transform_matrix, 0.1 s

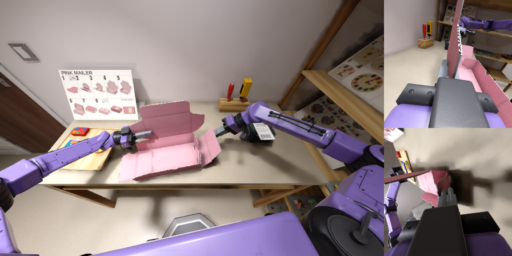R 486 -194 109, 13 70 -71, 2 -71 -70, 4. L 537 123 131, 4 -100 4, -100 -4 0, 7. Base. Camera 126 -13 616, 63 -11 -77, -17 -99 0
right matrix: 0.991 0.015 0.130 0.486 -0.081 -0.713 0.697 -0.194 0.103 -0.701 -0.705 0.109; gripper: 0.004
left matrix: -0.007 -0.999 0.044 0.537 0.041 -0.044 -0.998 0.123 0.999 -0.005 0.041 0.131; gripper: 0.007
base: 0.000 0.000 0.000

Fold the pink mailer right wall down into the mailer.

right matrix: 0.991 0.015 0.130 0.487 -0.080 -0.712 0.698 -0.186 0.103 -0.702 -0.704 0.117; gripper: 0.007
left matrix: -0.010 -0.999 0.043 0.537 0.033 -0.044 -0.999 0.122 0.999 -0.008 0.033 0.128; gripper: 0.000
